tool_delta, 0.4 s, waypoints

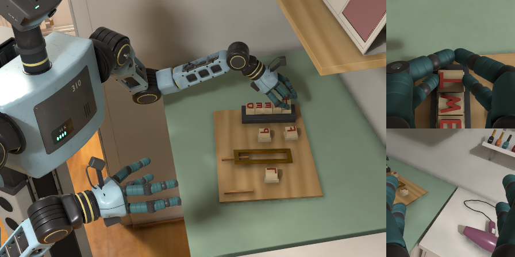R -129 781 844, 88 7 47, 47 -28 -84, 112, tips 19 -66 131, 19 66 131, -19 66 131, -19 -66 131. L 219 1058 1487, 70 71 -5, -6 -1 -100, 0, tips 19 10 126, 19 -3 124, -19 -21 130, -19 21 131. Base. Camera 1141, -5 61 79, 100 8 0

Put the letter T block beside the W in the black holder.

R500500500500500500500i500500500m500500500 L491500509t500498499i500503499m500522491r500477491 B500500500
